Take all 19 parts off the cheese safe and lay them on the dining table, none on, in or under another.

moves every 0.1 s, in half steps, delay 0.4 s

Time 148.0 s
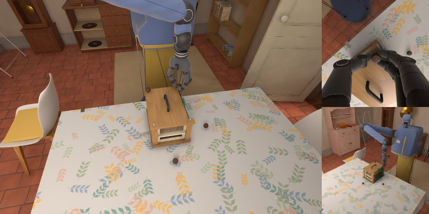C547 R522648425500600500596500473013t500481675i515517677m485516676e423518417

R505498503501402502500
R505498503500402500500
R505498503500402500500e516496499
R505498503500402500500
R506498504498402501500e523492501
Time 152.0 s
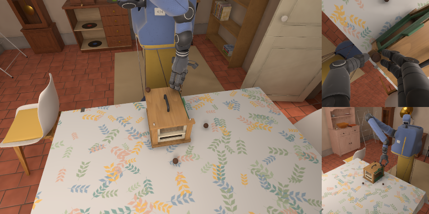C547 R523647426500600500427500432032t500472676i515526678m485526678e436492428

R501500502500598500500
R503500501498598501500e495540478
R501502502498596501500
R501502502500596500500e497538480
R501500502500598500500
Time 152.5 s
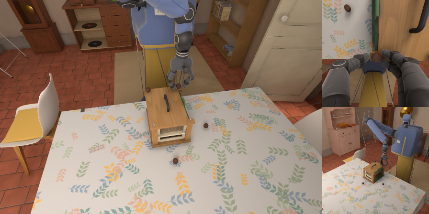C547 R524647425500600500400500507032t500472676i515526678m485527678e432498425

R500500500500598500500
R501502502500598500500e498542482
R501502502499598503500
R501500504499598503500
R499502503500598500500e494540483
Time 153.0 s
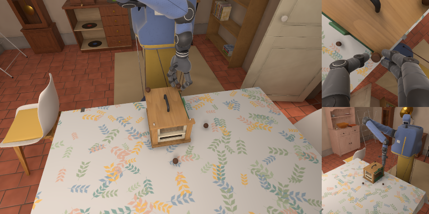C547 R523647425501600500450500587032t500472676i515526678m485527678e428505422

R499502503500596500500
R499500504500598500500
R499500504498598501500e497538484
R499500504498596501500
R502502506500598500500e499534485
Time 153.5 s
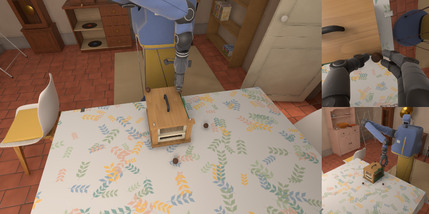C547 R523647424500600500537500593032t500472676i515526678m485527678e426510420

R502502506500596500500
R502500506500598500500
R502500506500598500500e500536487
R502502506500598500500
R502502506500596500500
